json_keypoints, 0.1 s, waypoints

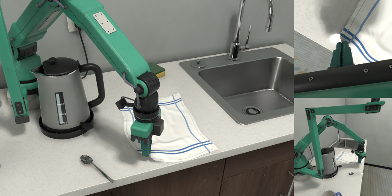R 295 -461 35, 0 0 -100, 65 76 0, 2. Camera 62 -1109 653, 29 79 -54, 94 -34 0
{"arm": {"points": [294.4, -460.5, 154.8, 287.6, -469.4, 34.8, 301.9, -452.8, 34.8]}}

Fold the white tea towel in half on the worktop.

{"arm": {"points": [294.4, -431.7, 206.8, 289.0, -440.7, 86.8, 298.6, -423.1, 86.8]}}
